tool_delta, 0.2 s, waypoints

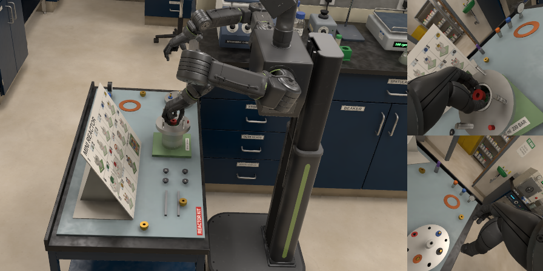R -43 940 1913, 0 100 1, -100 0 -5, 54, tips 12 6 105, 20 72 105, 5 72 105, -8 34 55, -18 33 50. L -31 1012 1532, 0 100 0, 100 0 4, 19, tips 13 -22 105, 20 -54 105, 5 -55 105, -9 -36 47, -18 -35 43. Base. Camera 1146, 5 57 82, 100 -8 0

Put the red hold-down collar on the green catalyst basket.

R500500500t500500500i500500501m500501500l500500500 L500500503500500500501t500501500i500499500m500499500r500500500l500500500 B500500500
